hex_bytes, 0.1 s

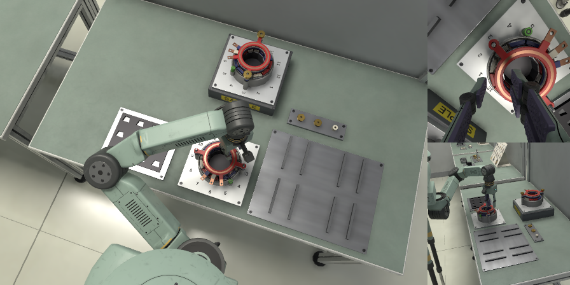R 57 1062 332, 0 100 0, -88 0 -47, 37. Base. Camera 1193, 0 95 31, 100 0 0

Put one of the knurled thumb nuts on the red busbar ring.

81074F7AB802801611AF0800800800
